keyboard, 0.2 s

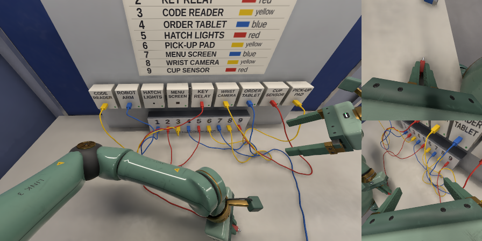R 307 288 237, -55 77 32, 51 0 86, 108. L 145 482 66, 47 87 -17, -35 0 -94, 11. Base. Head -3 44. Camera 499, 0 70 72, 100 0 0

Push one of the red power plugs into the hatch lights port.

L> a2 r9 w5 q1 x11
